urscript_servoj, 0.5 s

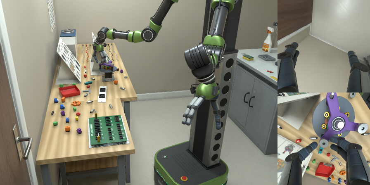R joints 41 21 72 -13 -59 -158, 497 -607 953, -3 6 -100, -50 87 7, 33, tips 0 -25 145, 12 24 147, -12 25 146. L joints 41 37 76 -30 -114 -46, 532 685 1138, 33 34 -88, -94 6 -33, 126, tips 0 75 145, 12 -74 147, -12 -74 147. Torso joints 797. Base. Camera 1101 1328 1654, -40 -81 -43, -90 44 1
servoj([0.7199, 0.3657, 1.2540, -0.2244, -1.0231, -2.7511]) # right
rq_move(189) # right
set_thumb([0.000, -0.025, 0.145]) # right
set_index([0.012, 0.024, 0.147]) # right
set_middle([-0.012, 0.025, 0.146]) # right
servoj([0.7154, 0.6372, 1.3350, -0.5235, -1.9864, -0.8035]) # left
rq_move(0) # left
set_thumb([0.000, 0.075, 0.145]) # left
set_index([0.012, -0.074, 0.147]) # left
set_middle([-0.012, -0.074, 0.147]) # left
set_torso([0.797])
set_base([0.000, 0.000, 0.0000])

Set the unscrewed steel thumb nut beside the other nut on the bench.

servoj([0.7263, 0.3676, 1.2532, -0.2200, -1.0228, -2.7585]) # right
rq_move(190) # right
set_index([0.012, 0.025, 0.147]) # right
set_middle([-0.012, 0.024, 0.146]) # right
set_base([0.000, 0.000, 0.0002])
